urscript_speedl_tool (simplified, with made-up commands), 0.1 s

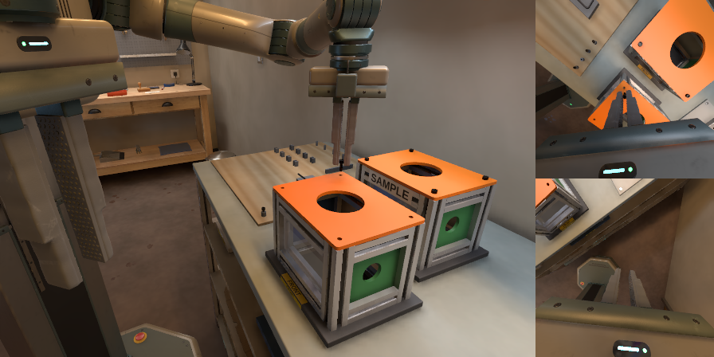R -152 149 193, 0 100 0, -32 0 -95, 20. L 137 210 558, 0 100 0, 96 0 -28, 9. Base. Camera 422, -1 41 91, 100 3 0

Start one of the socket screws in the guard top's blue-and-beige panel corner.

right: speedl(in_tool([0.000, 0.000, 0.000, 0.00, 0.00, 0.00]), a=5)
right: rq_move(216)
left: speedl(in_tool([0.021, 0.005, 0.013, 0.00, 0.00, 0.00]), a=5)
left: rq_move(255)
set_base([0.000, 0.000, 0.00])
